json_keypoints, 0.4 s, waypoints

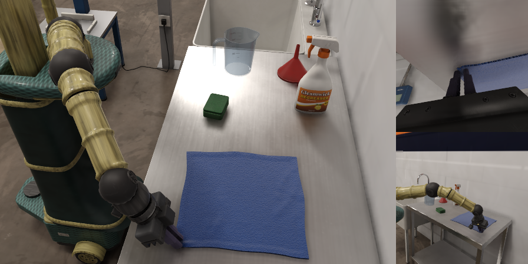R 526 -563 18, 50 3 -86, -6 100 0, 10. Camera 650 -1036 823, -11 72 -68, 99 15 0
{"arm": {"points": [465.1, -567.1, 121.6, 526.5, -578.1, 18.0, 524.8, -548.5, 18.1]}}

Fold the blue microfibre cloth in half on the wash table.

{"arm": {"points": [465.8, -560.2, 119.7, 526.5, -569.1, 15.8, 525.3, -544.5, 16.0]}}
